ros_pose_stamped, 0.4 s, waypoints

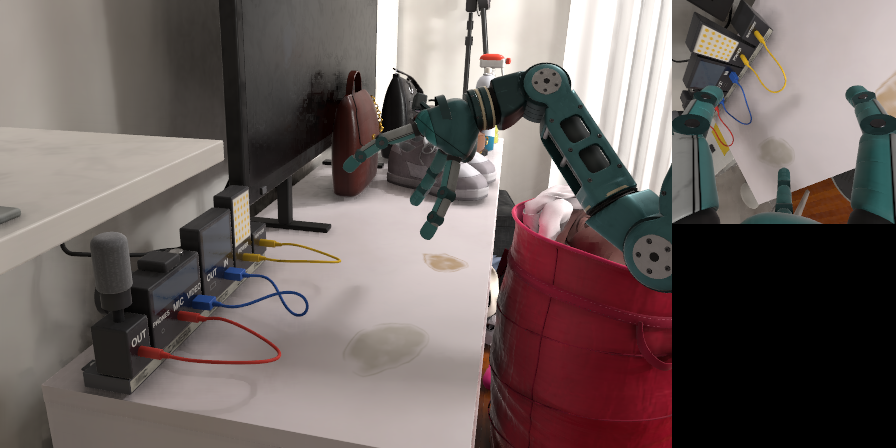R 348 -332 148, 54 -18 -82, -78 26 -57, 148, tips 0 -84 153, 74 42 152, -73 42 152. Base. Camera 688 456 405, -28 -90 -33, -96 30 0
pose: {position: {x: 0.3476, y: -0.3319, z: 0.1479}, orientation: {x: -0.559, y: 0.773, z: -0.244, w: 0.176}}
gripper: {position: 0.1478}
thumb: {thumb_x: 0.0000, thumb_y: -0.0843, thumb_z: 0.1527}
index: {index_x: 0.0735, index_y: 0.0425, index_z: 0.1521}
middle: {middle_x: -0.0735, middle_y: 0.0424, middle_z: 0.1520}
base: {forward: 0.0000, left: 0.0000, turn_left: 0.000}

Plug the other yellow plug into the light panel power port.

finished: true
